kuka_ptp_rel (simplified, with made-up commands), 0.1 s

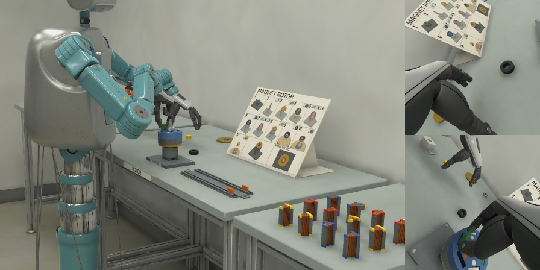R joints 47 21 -64 133 30 -94 39, 337 2 146, 2 -2 -100, 72 70 0, 12, tips 17 28 125, 16 64 125, 7 45 62. L joints 31 61 -46 129 37 -65 40, 410 230 93, 0 0 -100, -94 34 0, 96, tips 15 13 123, 22 -106 124, 4 -106 125. Torso joints 371. Base. Camera 430 -2204 551, 2 98 -20, 100 -2 1

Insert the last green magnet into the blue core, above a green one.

R: PTP_REL {A1 -0.53, A2 0.43, A3 -0.33, A4 -0.14, A5 -0.57, A6 0.76, A7 -0.16}
R: GRIP(0.0)
